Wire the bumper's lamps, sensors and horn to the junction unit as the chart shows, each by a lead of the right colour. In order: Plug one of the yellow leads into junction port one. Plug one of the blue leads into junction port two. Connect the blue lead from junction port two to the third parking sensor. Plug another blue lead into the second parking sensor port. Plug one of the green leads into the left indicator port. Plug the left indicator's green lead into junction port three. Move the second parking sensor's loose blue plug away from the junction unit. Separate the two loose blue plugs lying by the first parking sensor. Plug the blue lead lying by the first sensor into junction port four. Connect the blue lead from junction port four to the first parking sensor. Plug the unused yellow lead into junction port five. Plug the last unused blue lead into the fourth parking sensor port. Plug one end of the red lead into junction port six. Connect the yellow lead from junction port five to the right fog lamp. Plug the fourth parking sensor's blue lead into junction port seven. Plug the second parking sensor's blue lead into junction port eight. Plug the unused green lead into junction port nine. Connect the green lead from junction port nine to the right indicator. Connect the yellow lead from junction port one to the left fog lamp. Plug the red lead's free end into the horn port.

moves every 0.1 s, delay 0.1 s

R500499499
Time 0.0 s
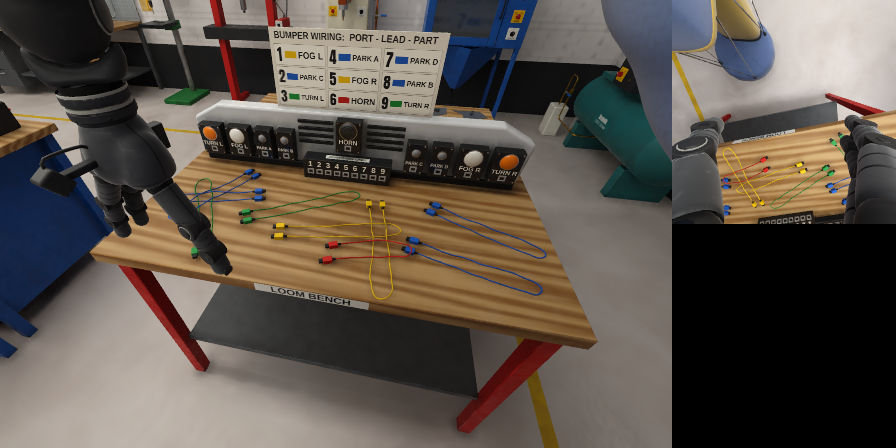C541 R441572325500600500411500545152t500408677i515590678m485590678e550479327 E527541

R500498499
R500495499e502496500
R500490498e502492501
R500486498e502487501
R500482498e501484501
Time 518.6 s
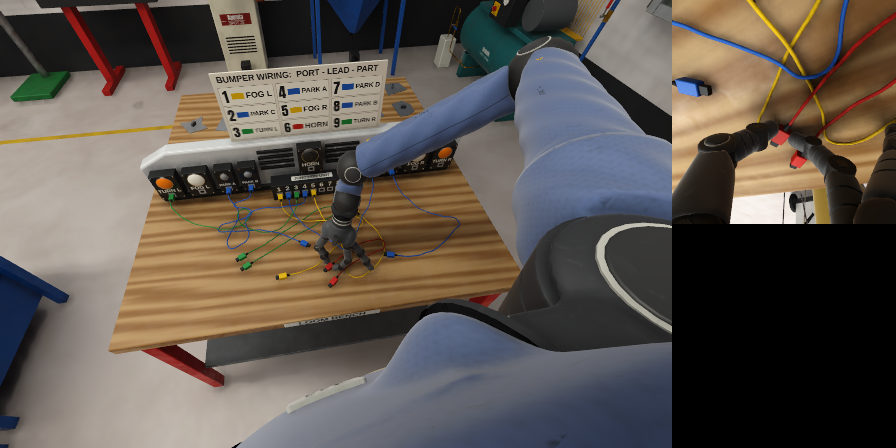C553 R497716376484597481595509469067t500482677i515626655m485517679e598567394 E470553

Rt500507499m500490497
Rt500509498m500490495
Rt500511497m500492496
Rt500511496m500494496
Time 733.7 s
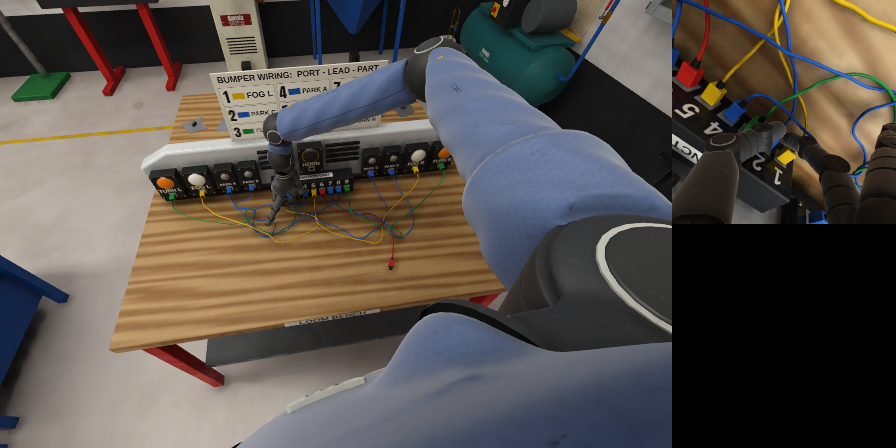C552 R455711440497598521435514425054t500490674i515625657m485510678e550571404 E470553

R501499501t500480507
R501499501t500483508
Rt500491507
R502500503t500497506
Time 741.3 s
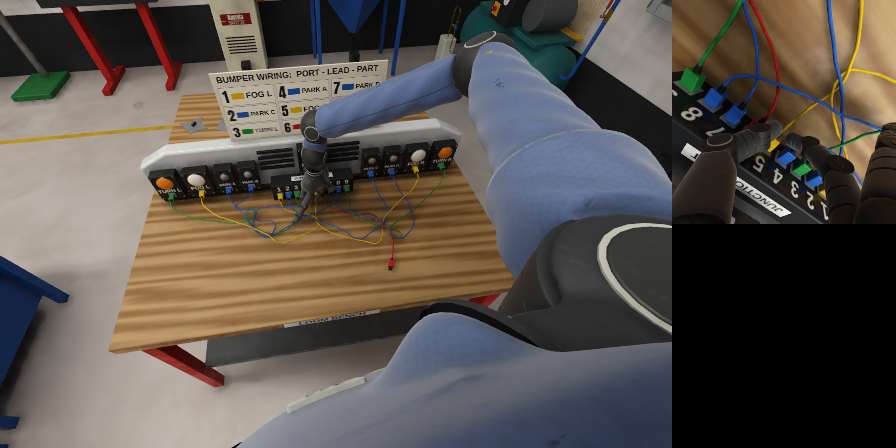C553 R480711442496598521435514425060t500486676i515625657m485513678e573568401 E470553

R499499506t500499502
Rt500494504
R499499503t500489505
Rt500484506
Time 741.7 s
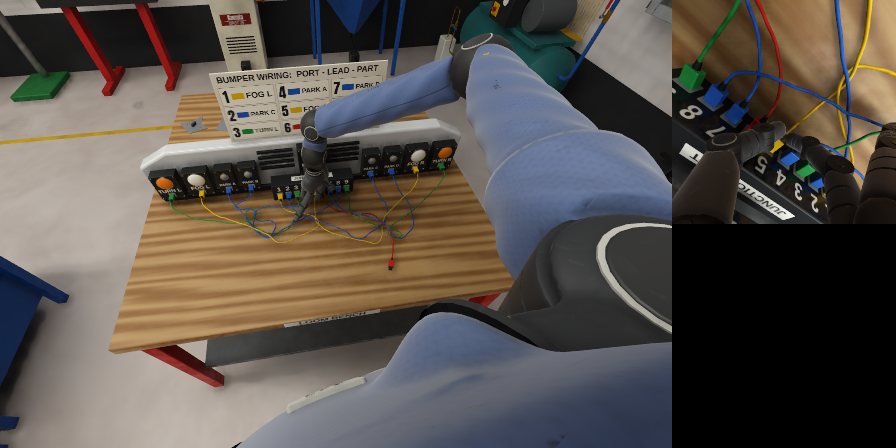C553 R480711444497598521435514425056t500491675i515625657m485513678e572568401 E470553

Rt500481506
Rt500478506
Rt500477505
Rt500478504
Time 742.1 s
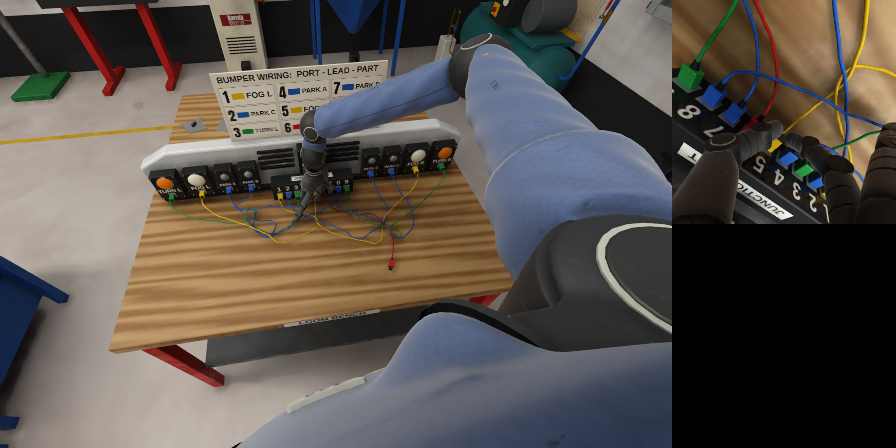C552 R480711444497598521435514425060t500486677i515625657m485513678e572569402 E470553

Rt500482502
Rt500489501
Rt500496500
Rt500503500
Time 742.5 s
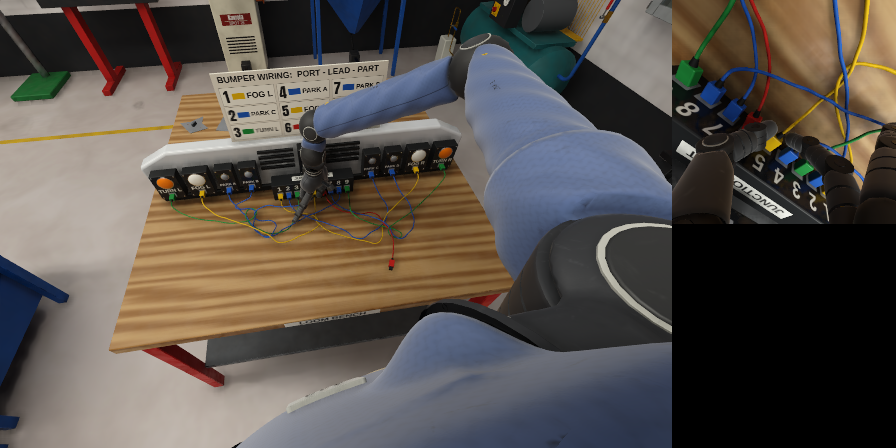C553 R480711444497598521435514425066t500480677i515625657m485513678e572569401 E470553

Rt500508500
Rt500511501
Rt500511501m500499500
Rm500496499
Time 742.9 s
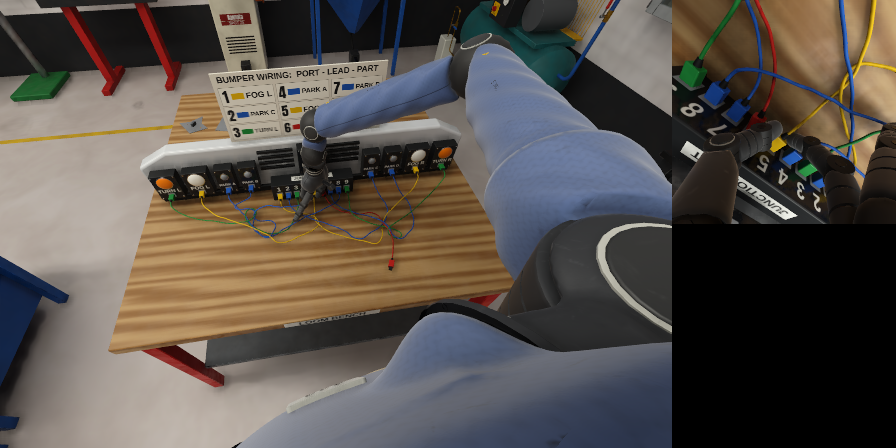C553 R480711445497598522435514425060t500488677i515625657m485515679e572568401 E470553

Rt500506499m500492498
Rt500502497m500488496
R499498495t500497496m500485494
R500495488t500490497m500482493
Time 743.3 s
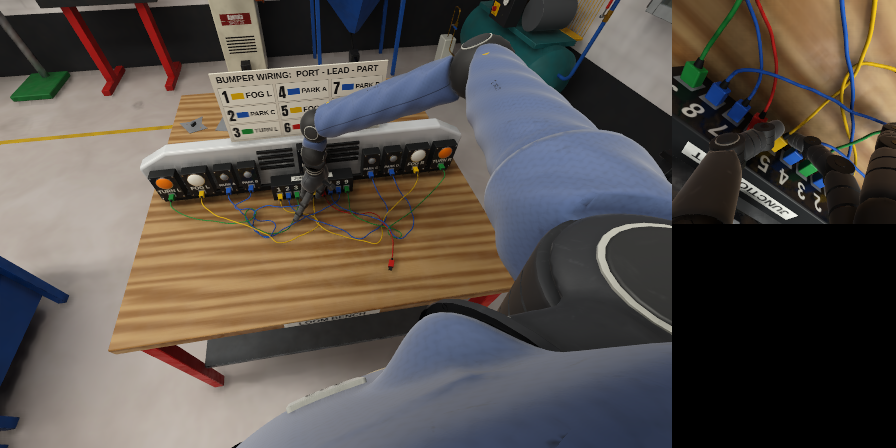C553 R480711445497598522435514425059t500488678i515625657m485515679e572568401 E470553

R506489487
R515484492e517489498
R520487499t500505501m500515505
R519499502
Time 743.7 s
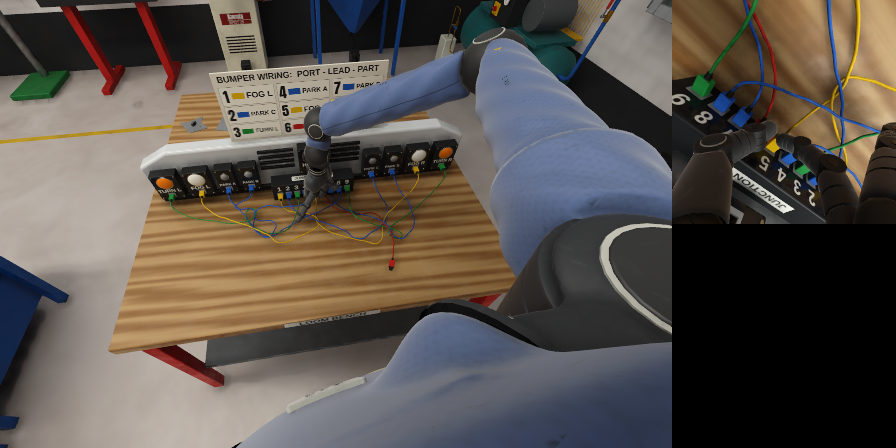C553 R484707441496598522435514425060t500479676i515625657m485500673e577566400 E470553

R513509503m500513505
R505511505m500502500
R499507506m500497499
R497503507
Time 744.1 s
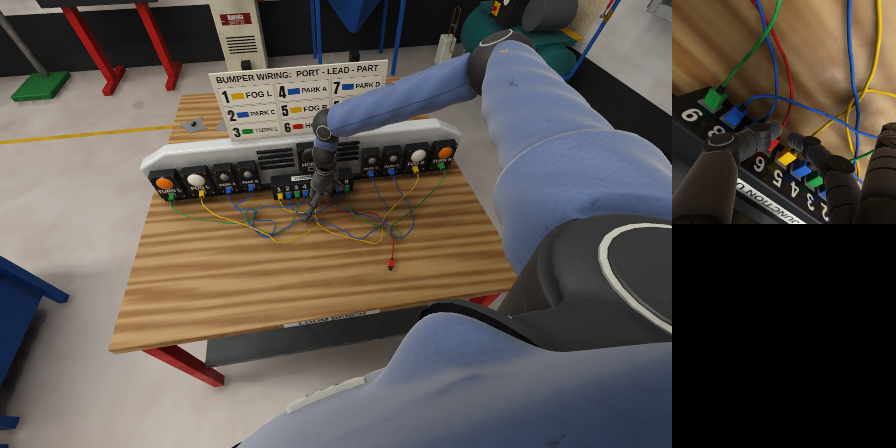C553 R489711444497598521435514425061t500486676i515625657m485515679e580566399 E470553

R497499506
Rt500495503
R496499504t500490504
Rt500485506
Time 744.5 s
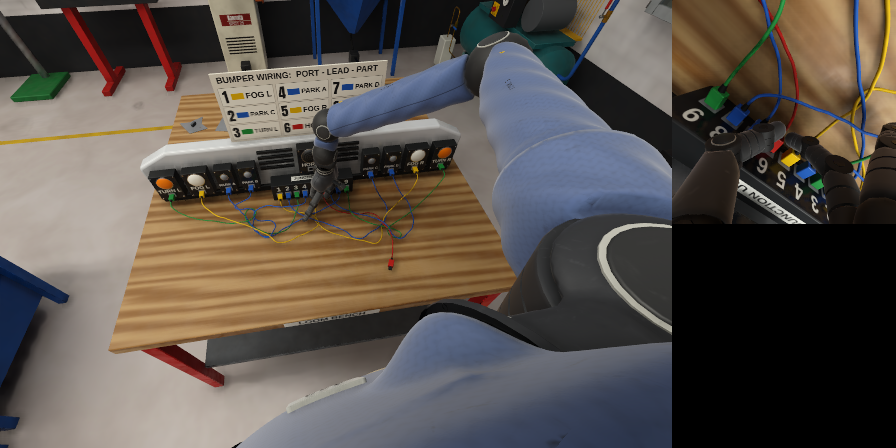C553 R489711445497598521435514425055t500491675i515625657m485513678e579567400 E470553

Rt500481506
Rt500477507
R497499503t500476506
R499500501t500475506
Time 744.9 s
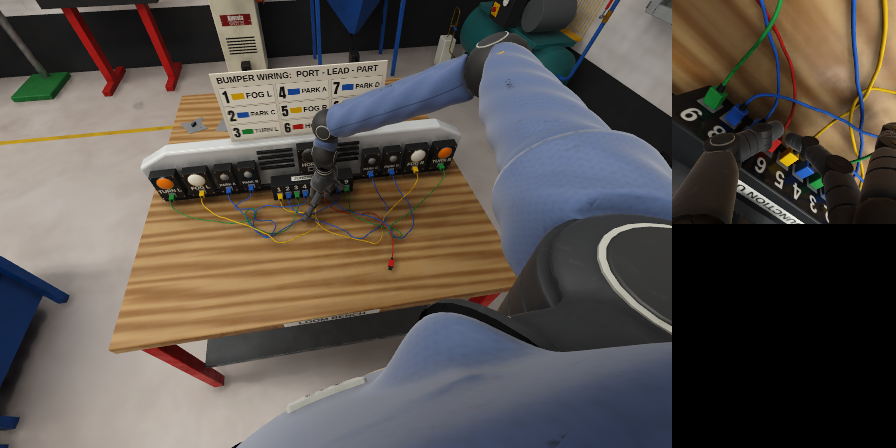C552 R488711445497598521435514425059t500487676i515625657m485513678e579567400 E470553

R500500499t500477505
R502500497t500481504
R504500498t500488503
Rt500495502
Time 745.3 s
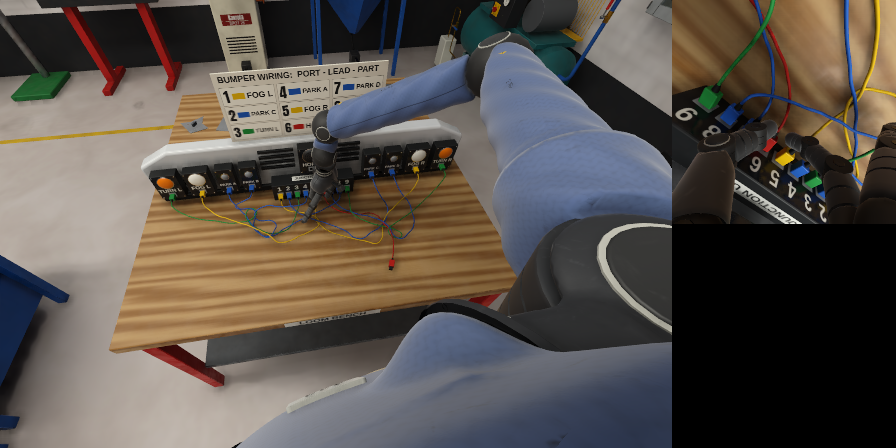C553 R488711443497598521435514425067t500479678i515625657m485512678e580567400 E470553

Rt500503500
Rt500509499
Rt500512497
Rt500496500m500506500
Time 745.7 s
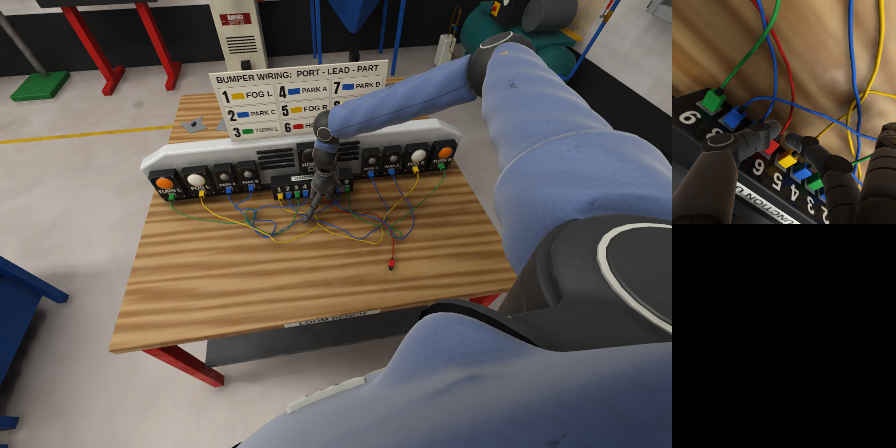C553 R489711443497598522435514425060t500486677i515625657m485512678e581567399 E470553

Rt500491500
Rt500490501
Rt500493500
Rt500491501
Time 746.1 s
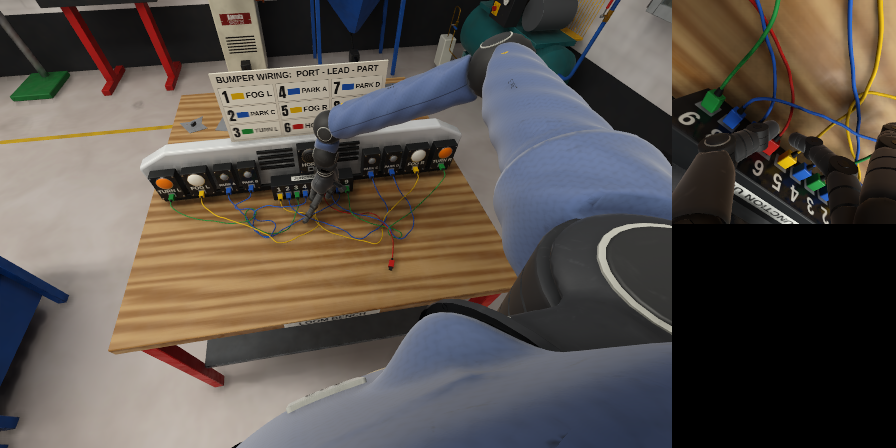C553 R489711443497598521435514425067t500482676i515625657m485518678e581567399 E470553

Rt500490501
Rt500489503
Rt500488504
Rt500489505
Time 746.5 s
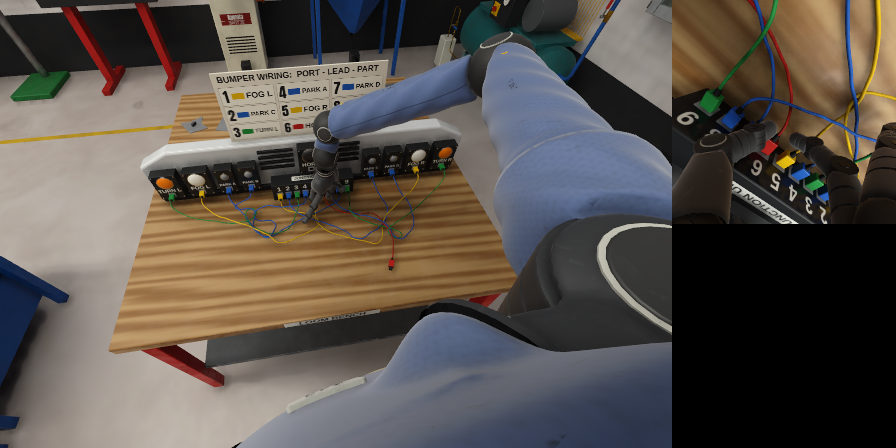C553 R489711443496598521435514425070t500479676i515625657m485518678e581567399 E470553

R501499501
Rt500492504
Rt500493503
Rt500495502
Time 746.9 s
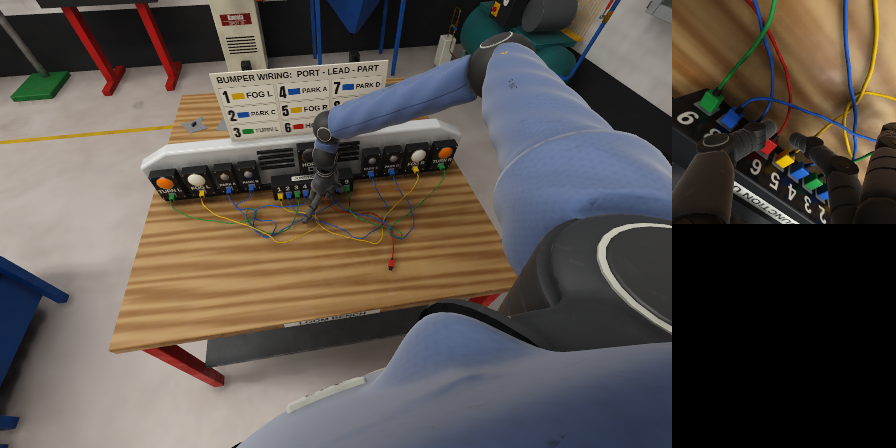C553 R489711443497598521435514425070t500478678i515625657m485518678e581567400 E470553

Rt500495500
R501501501t500495499
R500502500t500495497
R500502500t500494498
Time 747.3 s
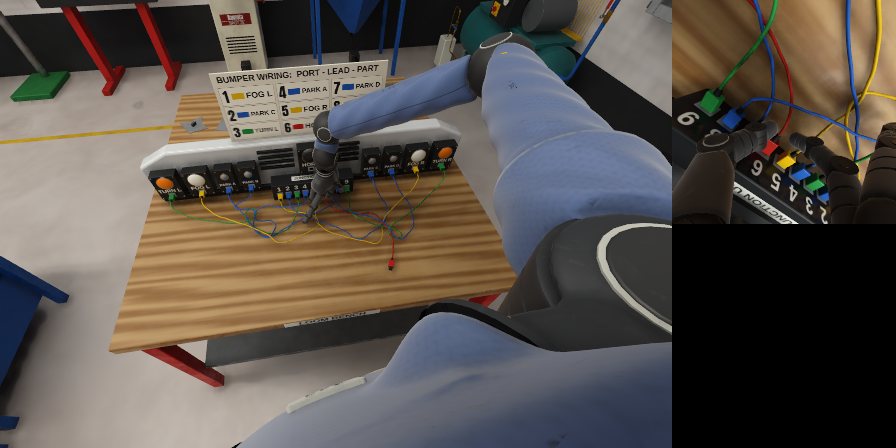C553 R489711443497598522435514425069t500480676i515625657m485518678e581567399 E470553

Rt500493500
Rt500493503
Rt500493506
Rt500498506
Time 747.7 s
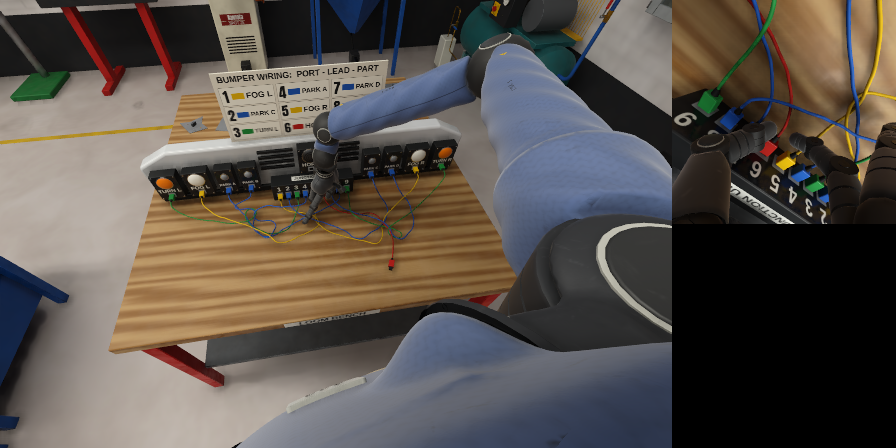C553 R489712443497598522435514425069t500479674i515625657m485518678e581568399 E470553

Rt500506504m500492500
Rt500510502
Rt500513500
Rt500512498
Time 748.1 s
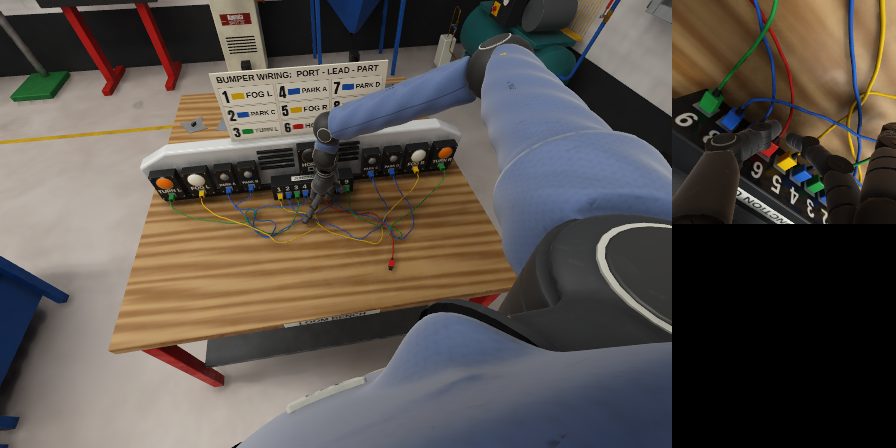C553 R489712443497598521435514425059t500487679i515625657m485512678e580568399 E470553

Rt500502498m500499500
Rt500497498
Rt500496498
R500498498
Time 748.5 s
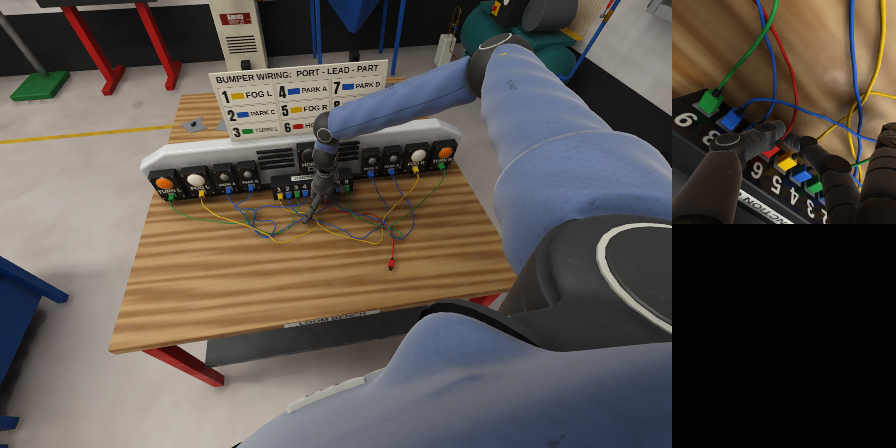C553 R489712443497598521435514425055t500490677i515625657m485511678e581568399 E470553

hold
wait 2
R499498500
R498498501
R498497502
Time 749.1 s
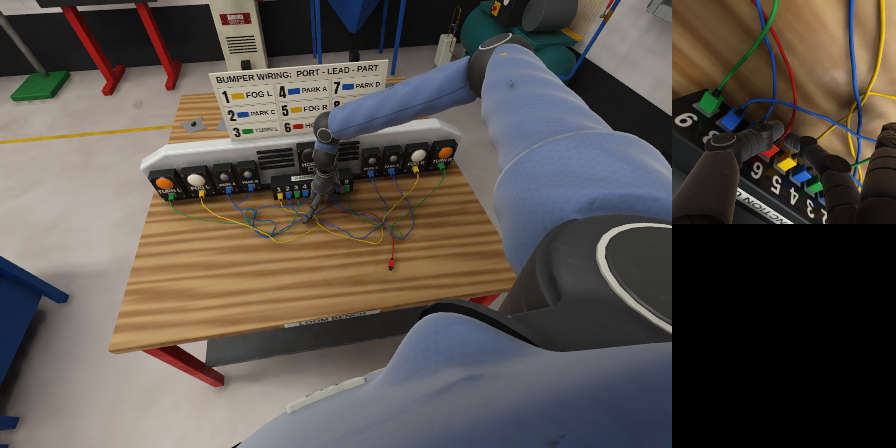C553 R489712443497598521435514425057t500488676i515625657m485511678e581568399 E470553

R497497502
R497497506
R497497508
R497497507t500498501
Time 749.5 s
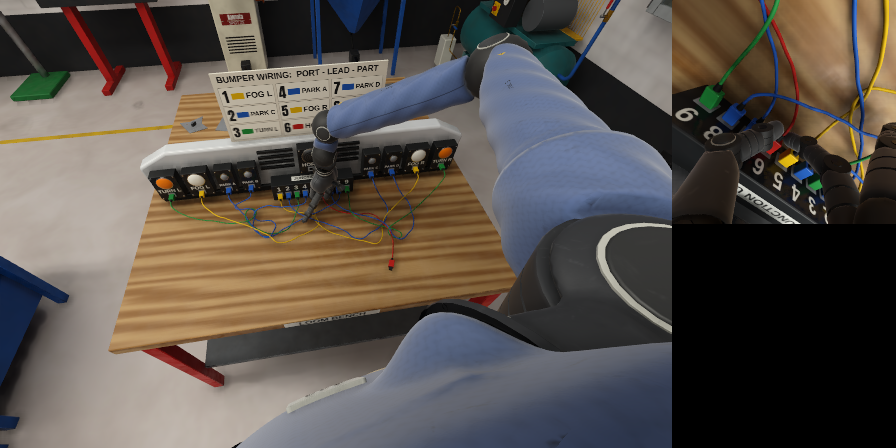C553 R488712444497598521435514425056t500489676i515625657m485511678e579568399 E470553

Rt500493503m500498499
Rt500489505m500496498
Rt500486505m500495497
R497498502t500483506i500502498m500494497
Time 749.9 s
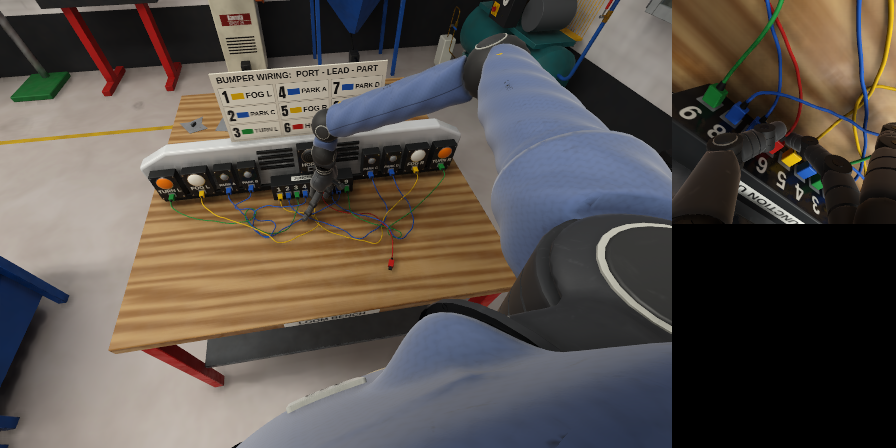C553 R488712446497598521435514425054t500491675i515625657m485512679e578568400 E470553

R499498496501500501500t500481506m500493497
R500495489t500481506e506497499
R503486487501499500500t500485504m500497500e509491499
R506476487500496500500t500496500m500503502
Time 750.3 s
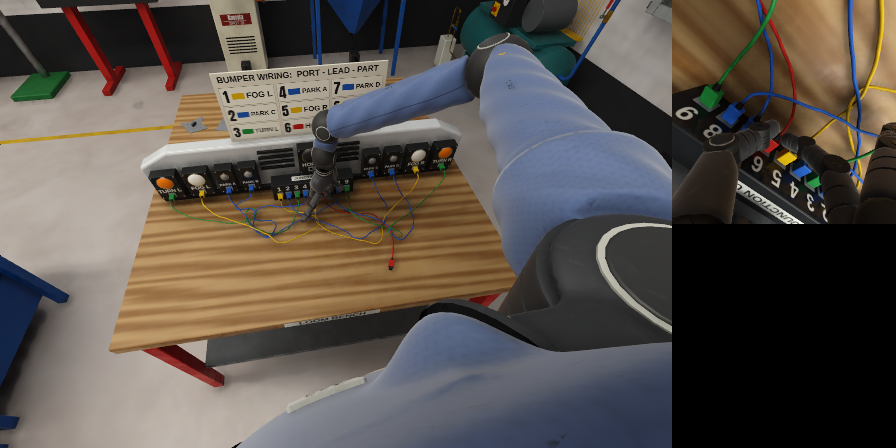C553 R488711443496598522435514425063t500480680i515625657m485506676e580567400 E470553

R512478483500487500500t500510495m500505502
R518487477500479501500t500515495
R523495473500473501500t500511497m500503501
R524497473499471501500e537493487
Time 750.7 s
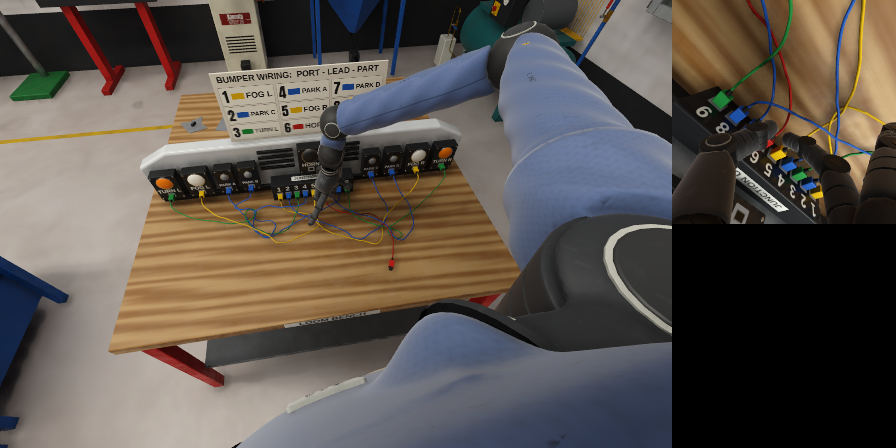C553 R493704436492597521449514415061t500483677i515625657m485509678e591562397 E470553

R523498473499471501500e534491487
R522498474499471501500
R523498474499470501500
R524498473499470501500
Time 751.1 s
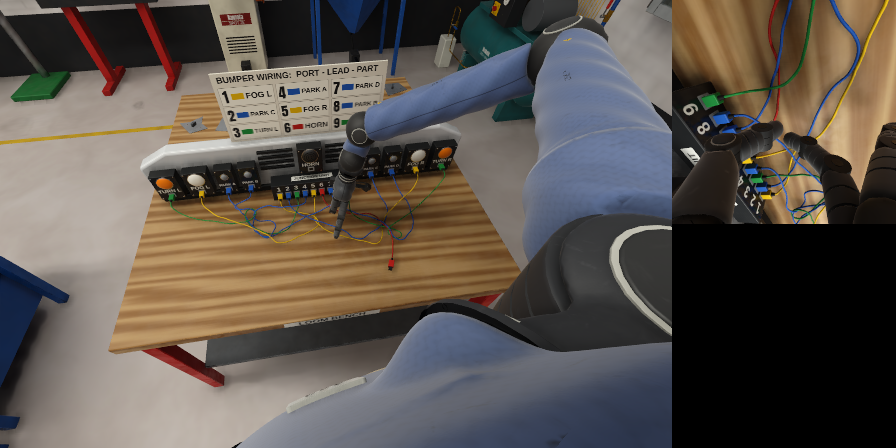C553 R502704425483597515489513402057t500488677i515625657m485510678e605558391 E470553

R523498473499471501500
R523499473499471501500
R523500473499471500500
R523500474499471500500e523501486
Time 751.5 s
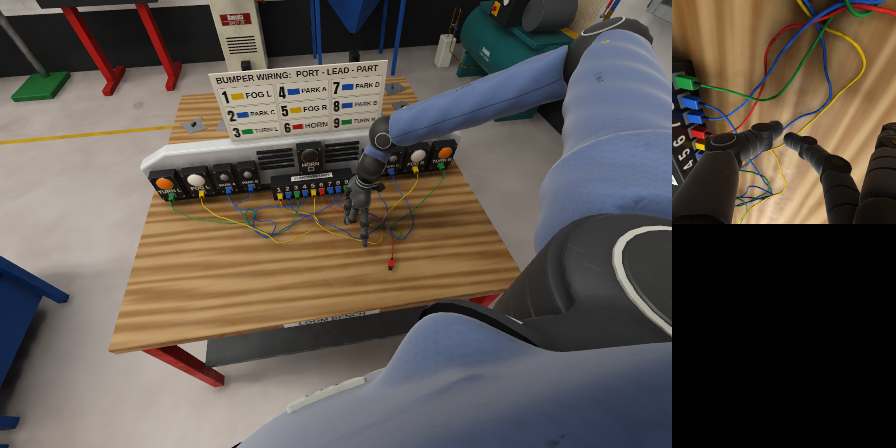C553 R512703414478597506532513406057t500488677i515625657m485510678e618557385 E470553

R522500474499470500500e520503487
R523501474499470500500e516502489
R522502474499471500500e512498492
R522503473498471500500e509498494
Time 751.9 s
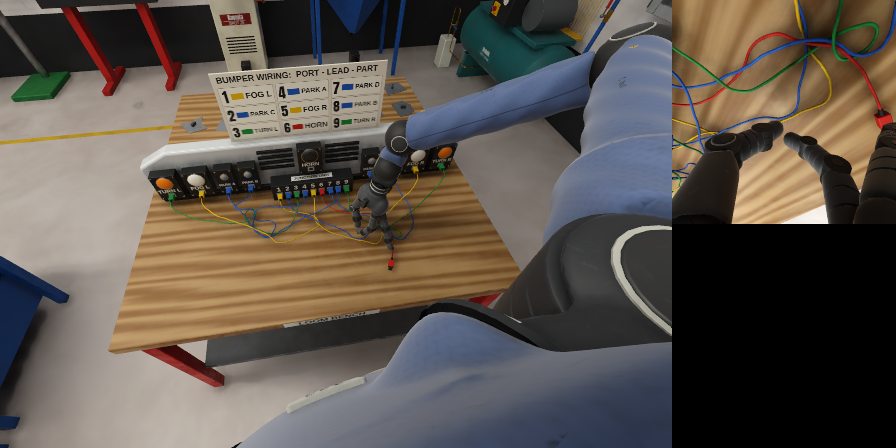C553 R522704403478597495569512429057t500488677i515625657m485510678e626557380 E470553

R522503473498471499500e509507493
R522502474499471499500
R523503473499471499500
R521503474499471499500
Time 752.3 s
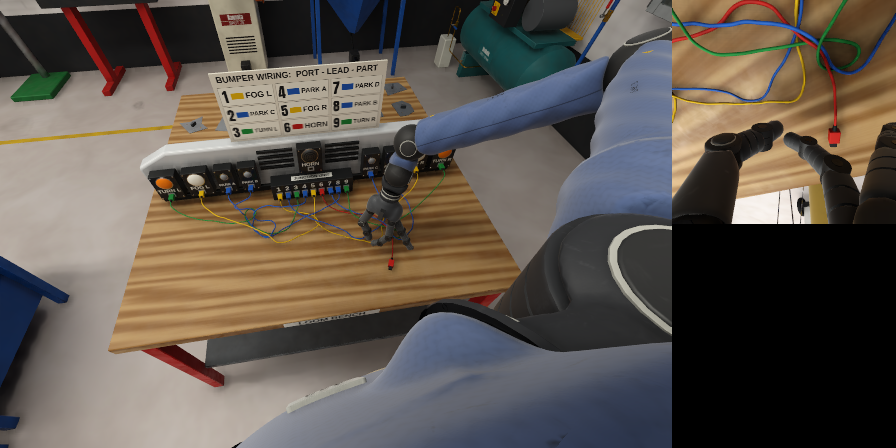C553 R532706392483597484593511464057t500488677i515625657m485510678e631558376 E470553

R520503474499472499500
R519503476499474499500e503506497
R516502481499479499500e503507497
R511501485499485499500
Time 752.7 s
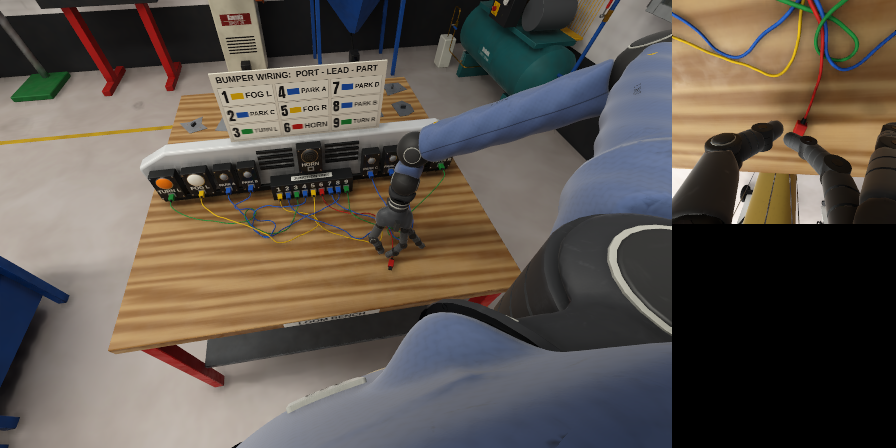C553 R541707382491597478599510504057t500488677i515625657m485510678e633558375 E470553

R505499492500492499500
hold
hold
hold
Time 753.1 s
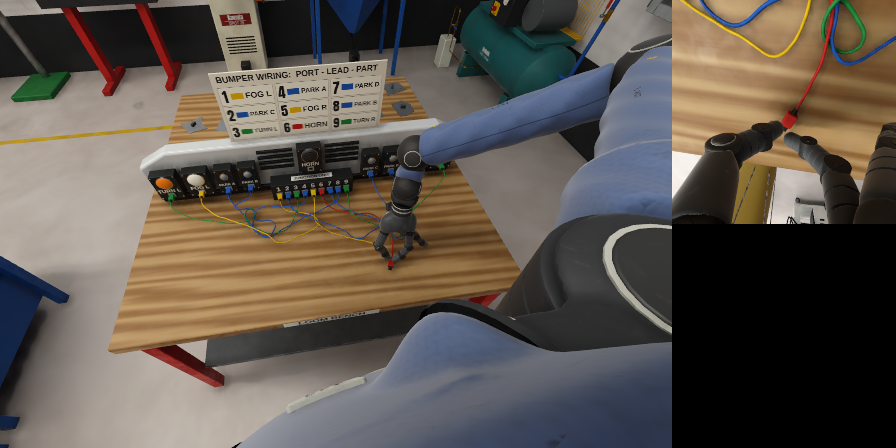C553 R544708378495597476598509519057t500488677i515625657m485510678e633559375 E470553

Rt500488500m500508500
hold
Rm500509500
Rm500507500
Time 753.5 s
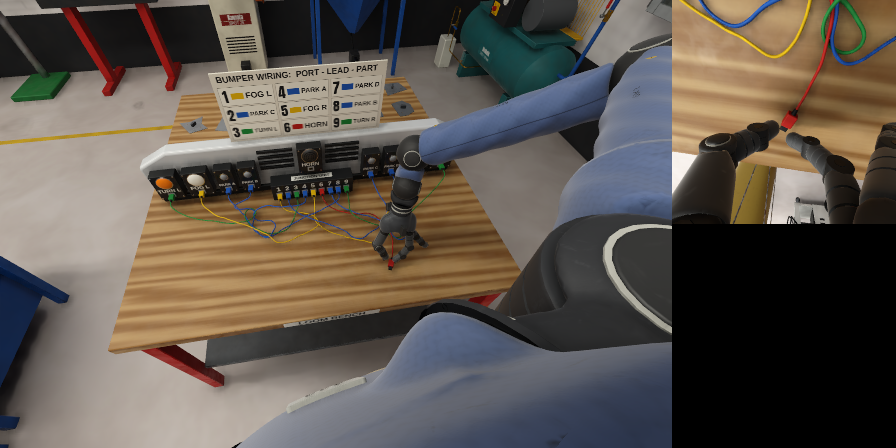C553 R544708378495597476598509518068t500480677i515625657m485515678e633559375 E470553

hold
hold
hold
hold
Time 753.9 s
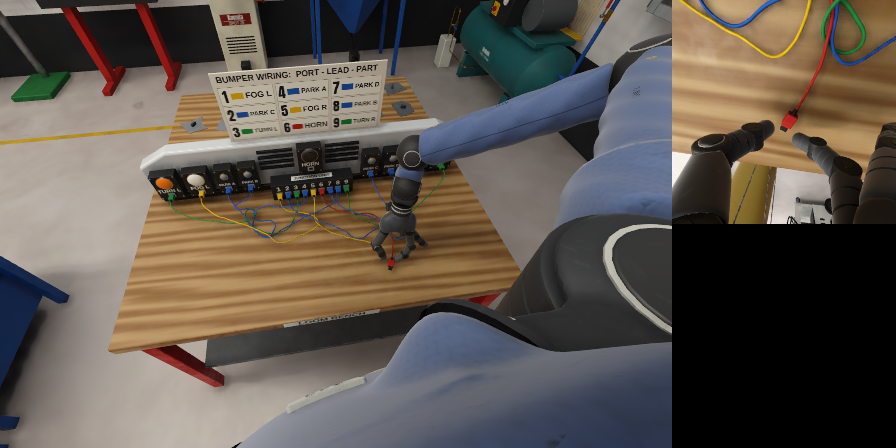C553 R544708378495597476598509518075t500476677i515625657m485522678e633559375 E470553

hold
R503505500
R507511501
R506514501500499500500
R503512500
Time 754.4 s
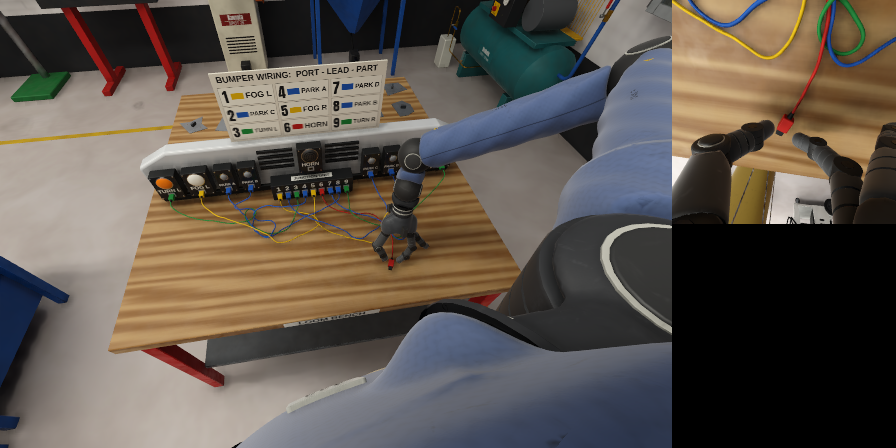C553 R546711379495597476598509518075t500476677i515625657m485522678e633560375 E470553

R500509499
R499507498
hold
R500500499
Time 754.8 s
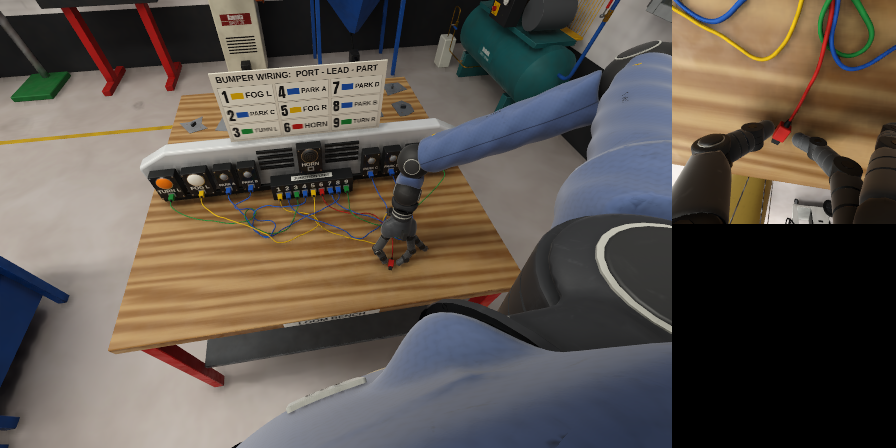C553 R546716379495597476598509519075t500476677i515625657m485522678e631562376 E470553

R500499499
Rm500501501
Rt500508500m500499501
Rm500492501
hold
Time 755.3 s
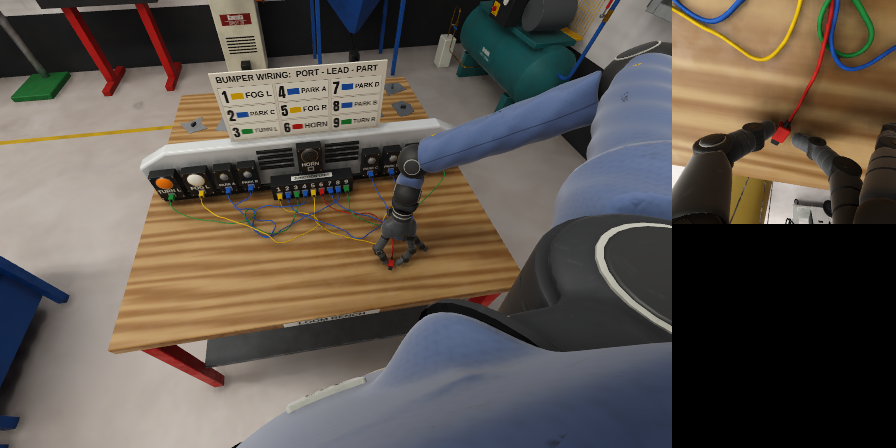C553 R547716379496597476598509519071t500479677i515625657m485521678e631562376 E470553

Rt500506500m500492501
Rt500507499m500491500
Rt500508498m500490498
Rt500508497m500489496
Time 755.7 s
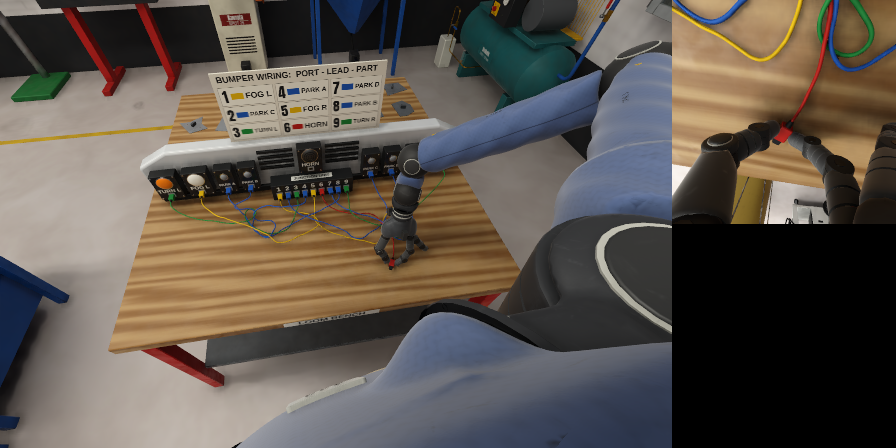C553 R547715379496597476598509519064t500483678i515625657m485516680e631562376 E470553

Rt500508496m500489495
Rt500508495m500491496
Rt500508495m500492496
Rt500507495m500492496
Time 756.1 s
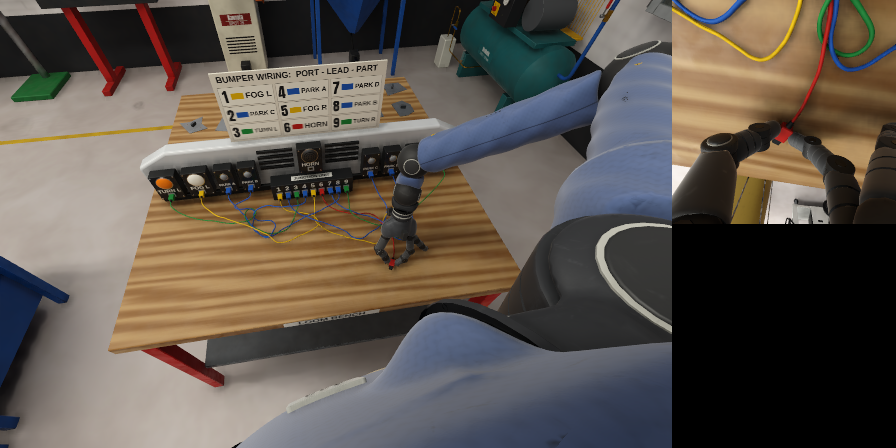C553 R547715379496597476598509519064t500484676i515625657m485516679e631562376 E470553

Rm500491496
Rt500506498m500489495
R500498499t500505500m500487495
R499490498
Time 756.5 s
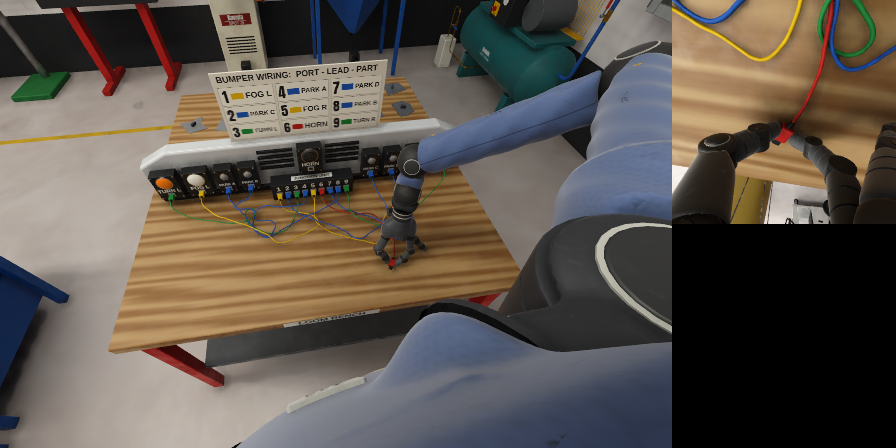C553 R547716379496597476598509519064t500484675i515625657m485517678e631562376 E470553

R499481498
R500475498
R500475498
R499484499
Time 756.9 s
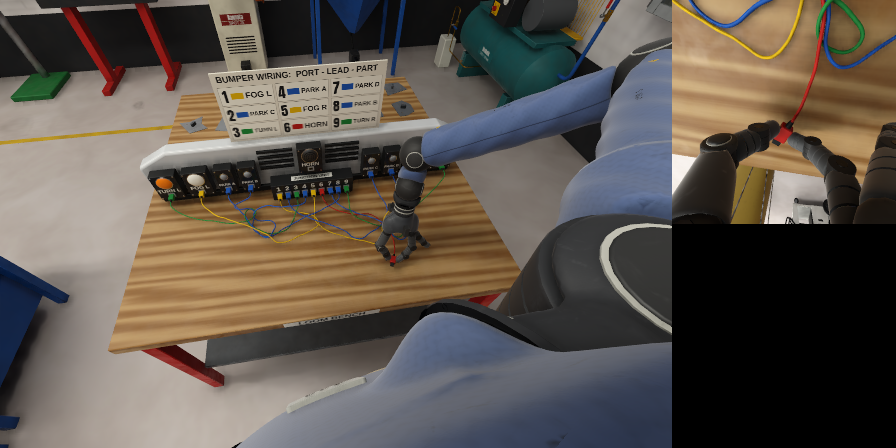C553 R547708379495597476598509519064t500483677i515625657m485516678e634560374 E470553

R499494499
hold
hold
hold
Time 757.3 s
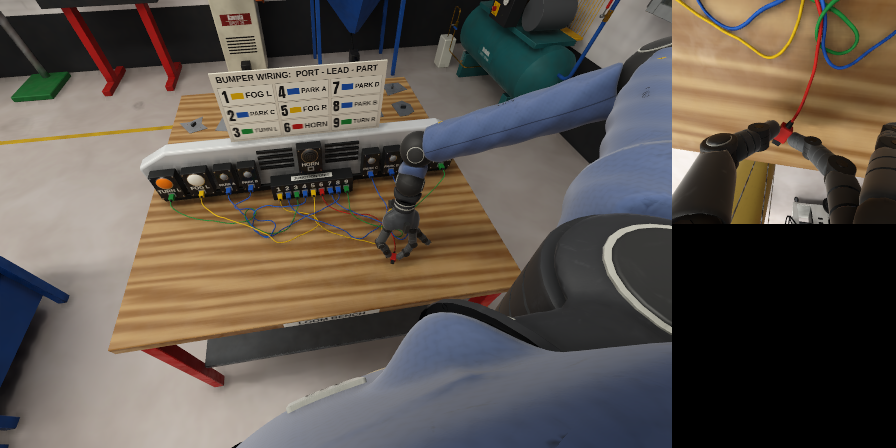C553 R546706379495597476598509519064t500483677i515625657m485516678e635559373 E470553

hold
R495496501500507500500
R490494504500514500500e500498500
R487493507500518500500e502496499
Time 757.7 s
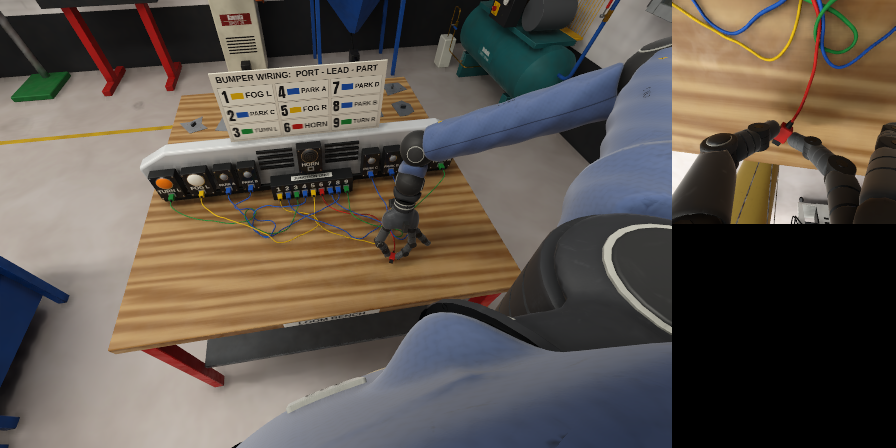C553 R545705380494597476599509512064t500483677i515625657m485516678e635559373 E470553

R485493508500521500500
R484493508500522500500
R485493508500522501500
R485492508500522501500
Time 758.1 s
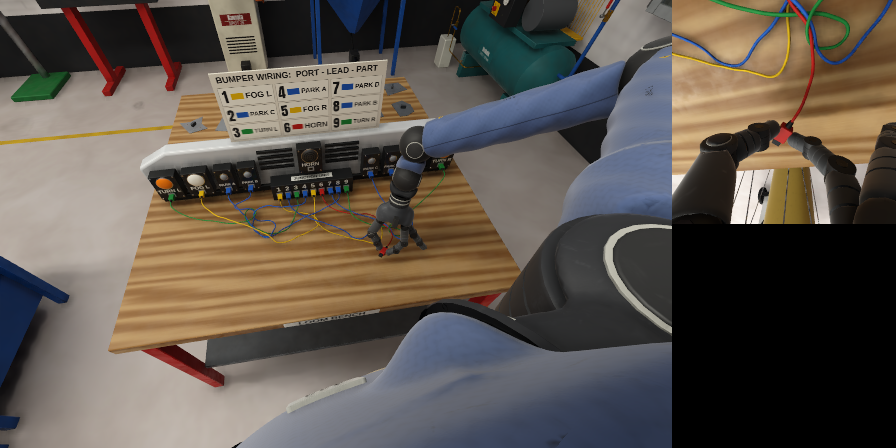C553 R539703384487597479598509482064t500483677i515625657m485516678e635558373 E470553

R484492508501522500500
R484493508501522500500
R484493508500522501500
R484492508500522501500
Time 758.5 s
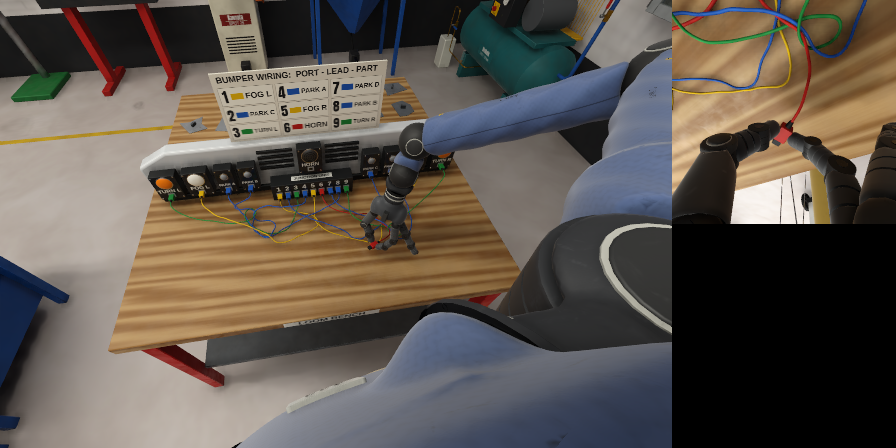C553 R532700388481597485587509451064t500483677i515625657m485516678e636559372 E470553

R484492507500522500500e498498502
R484492508500522500500
R484492508501522500500
R484493508501522500500
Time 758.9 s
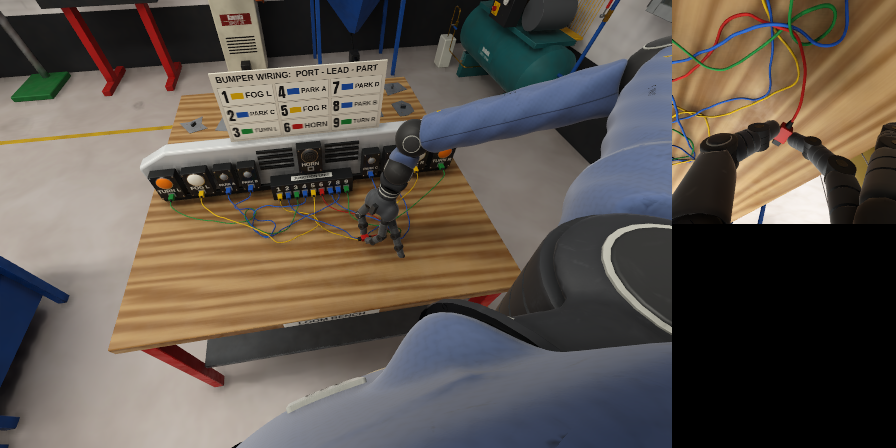C553 R525697392477597492566509425064t500483677i515625657m485516678e635558373 E470553

R484492509500521500500
R484491511500521500500
R483491511501521501500
R483492511501522501500
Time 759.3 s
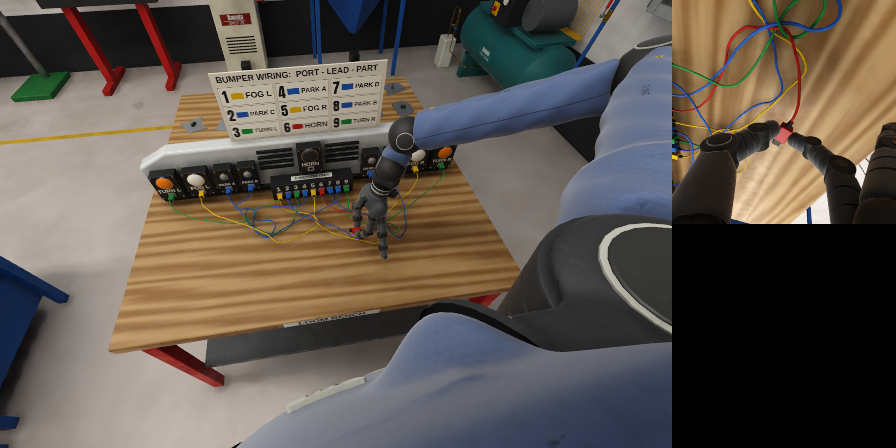C553 R518695397476597499539509408064t500483677i515625657m485516678e633559375 E470553

R484492511500522500500e488498509
R483491512500521500500e486499510
R482491512500521500500e485501510
R484492511500521500500
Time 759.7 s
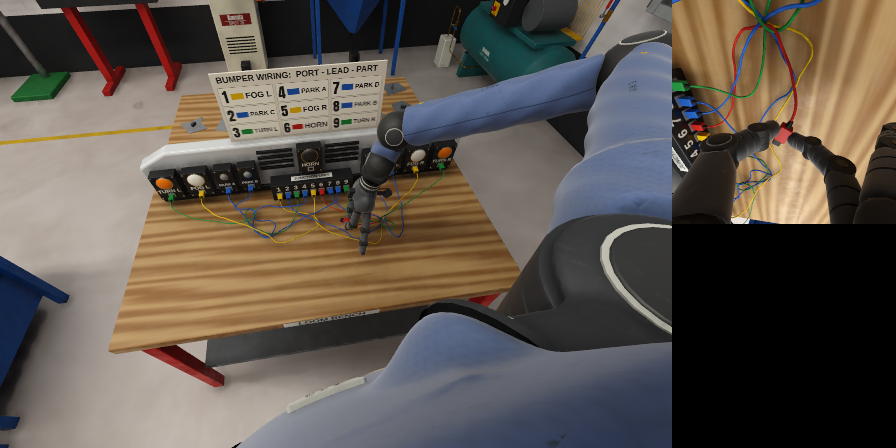C553 R511692403476597507508509401064t500483677i515625657m485515678e628559378 E470553

R483491512501521500500
R483492511500521500500
R483491512500521500500
R483491512500522499500
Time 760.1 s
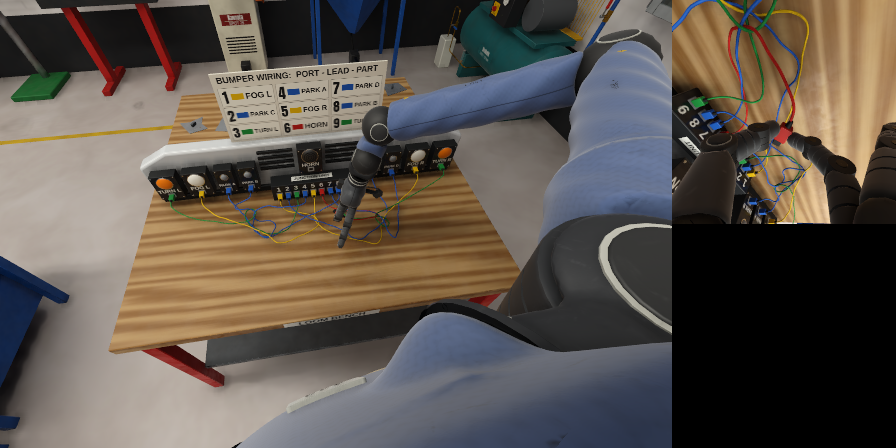C553 R504689408480597514476509403064t500483677i515625657m485515678e621560383 E470553

R483492512500522499500e476500514
R482491513501521500500e473497514
R482491516501520499500e474499514
R481491523500520498500e467499516
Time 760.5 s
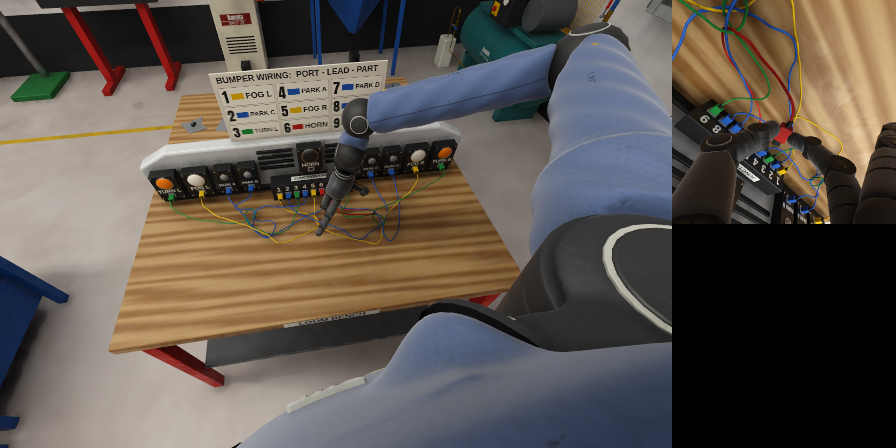C553 R498686415485597520447509416064t500483677i515625657m485515678e611559388 E470553

R479491532500520498500
R478492539500518497500
R479493543499516496500
R483498541499512497500
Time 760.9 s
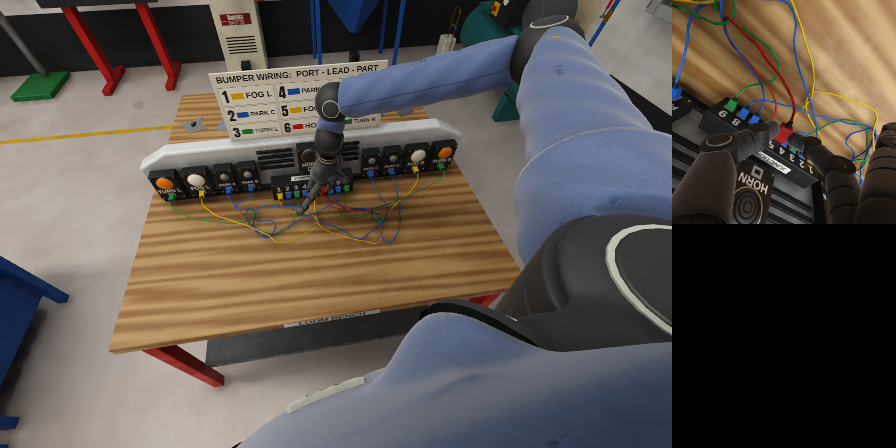C553 R489683430494597522426511433064t500483677i515625657m485515678e596559395 E470553

R487505535500508498500e470503509
R493510528
R496510522
R499507512
